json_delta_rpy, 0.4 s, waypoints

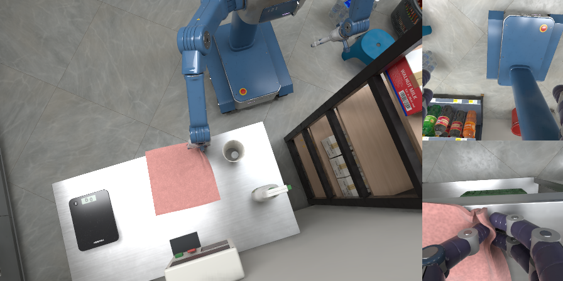R 595 -473 18, 0 -4 -100, 1 100 -4, 0, tips 0 -11 145, 12 5 147, -12 4 146. L 307 225 34, -24 0 -97, 0 -100 0, 126, tips 0 75 145, 12 -74 147, -12 -74 147. Camera 832 -490 1396, -17 5 -98, 29 96 0

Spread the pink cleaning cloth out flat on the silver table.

{"right": {"position": {"x": 0.5, "y": -1.0, "z": 5.3}, "rotation": {"roll": 0.2, "pitch": 0.1, "yaw": 0.0}, "thumb": {"thumb_x": 0.0, "thumb_y": 25.8, "thumb_z": -14.6}, "index": {"index_x": 0.0, "index_y": -20.6, "index_z": -11.6}, "middle": {"middle_x": 0.0, "middle_y": -19.4, "middle_z": -11.5}}, "left": {"position": {"x": 0.6, "y": -0.1, "z": -0.2}}}
